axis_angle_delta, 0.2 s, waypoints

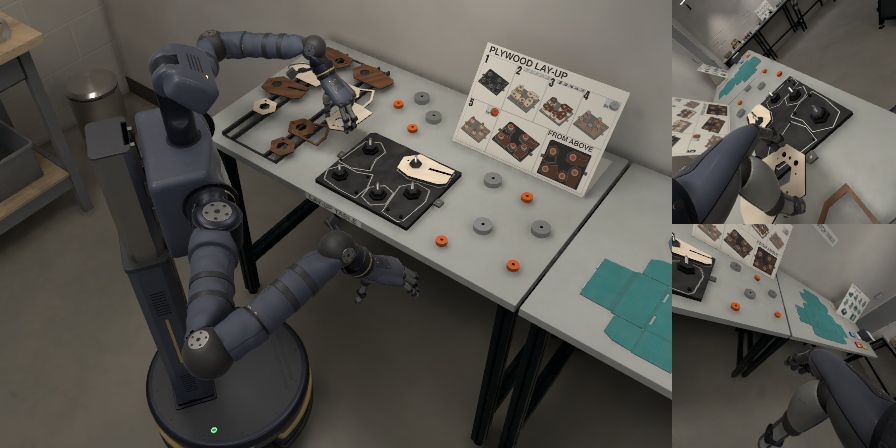R 381 -419 155, 0 0 -100, 100 0 0, 96, tips 15 -12 123, 21 106 124, 4 106 125, -13 107 122, -28 104 102. L 494 261 97, 0 -1 -100, -42 91 -1, 75, tips 15 -1 125, 23 -90 126, 6 -92 125, -10 -42 56, -22 -41 51. Base. Camera 39 -1302 1351, 18 67 -72, 95 -31 -4

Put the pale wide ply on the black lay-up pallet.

right position: 0.0 0.0 0.0; thumb: 0.0 0.0 0.0
left position: -0.9 -2.9 0.0; rotation: 0.00 0.00 -1.00 17.8; gripper: 6.1; thumb: 0.2 -2.9 -0.1; index: -0.1 1.5 0.0; middle: 0.0 1.5 -0.2; ring: 0.0 0.0 0.1; little: 0.0 0.0 0.0
base: 0.0 0.0 0.0
